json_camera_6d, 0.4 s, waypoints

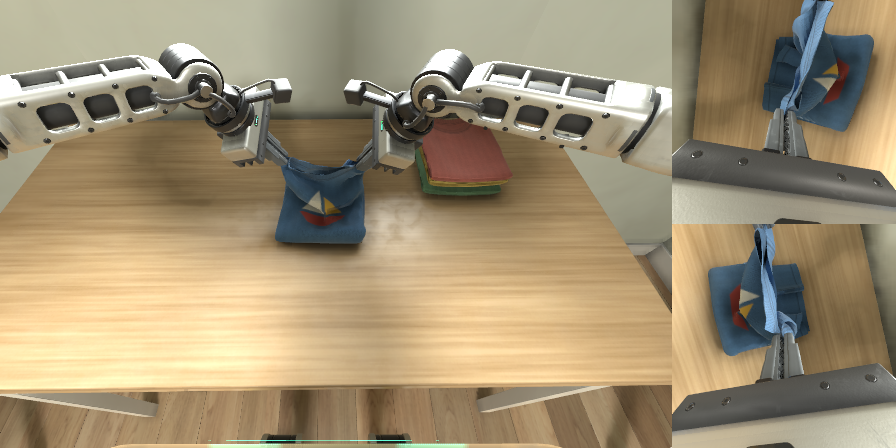R 51 -112 562, -38 27 88, 5 -95 32, 3. L -103 -124 571, 37 28 89, -5 96 -29, 4. Base. Head 0 54. Camera 1325, 0 -58 -81
{"right": {"position": [0.051, -0.112, 0.562], "rotation": [-0.925, -0.163, -0.344, 0.050, -0.948, 0.316], "gripper": 0.003}, "left": {"position": [-0.103, -0.124, 0.571], "rotation": [0.928, -0.065, -0.367, -0.047, 0.957, -0.286], "gripper": 0.004}, "base": [0.000, 0.000, 0.000], "head": [-0.001, 0.950]}

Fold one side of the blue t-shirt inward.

{"right": {"position": [0.048, -0.089, 0.489], "rotation": [-0.925, -0.196, -0.326, 0.052, -0.914, 0.402], "gripper": 0.002}, "left": {"position": [-0.106, -0.101, 0.498], "rotation": [0.927, -0.094, -0.363, -0.053, 0.926, -0.374], "gripper": 0.003}, "base": [0.000, 0.000, 0.000], "head": [-0.001, 0.949]}
